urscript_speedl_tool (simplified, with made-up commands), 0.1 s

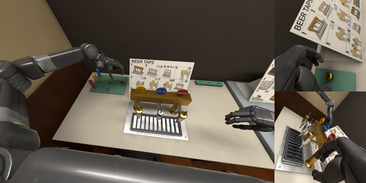R 413 401 128, -36 91 18, -82 -40 41, 26, tips 15 26 124, 24 67 126, 7 68 126, -10 40 66, -21 39 60. L -145 440 480, 0 100 -1, -87 0 -50, 55, tips 15 -12 124, 24 -82 125, 6 -81 125, -10 -40 66, -21 -39 59. Base. Head 7 52. Camera 623, 0 80 60, 100 0 0

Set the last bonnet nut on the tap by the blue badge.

right: speedl(in_tool([0.000, 0.000, 0.000, 0.00, 0.00, 0.00]), a=5)
right: rq_move(185)
right: set_thumb([0.000, 0.000, 0.000])
right: set_index([0.000, 0.000, 0.000])
right: set_middle([0.000, 0.000, 0.000])
right: set_ring([0.000, 0.000, 0.000])
right: set_little([0.000, 0.000, 0.000])
left: speedl(in_tool([-0.090, -0.067, 0.122, 0.00, -0.01, -0.13]), a=5)
left: rq_move(109)
left: set_thumb([0.000, 0.000, 0.000])
left: set_index([0.000, 0.000, 0.000])
left: set_middle([0.000, 0.000, 0.000])
left: set_ring([0.000, 0.000, 0.000])
left: set_little([0.000, 0.000, 0.000])
set_base([0.000, 0.000, 0.00])
set_head([0.00, 0.00])
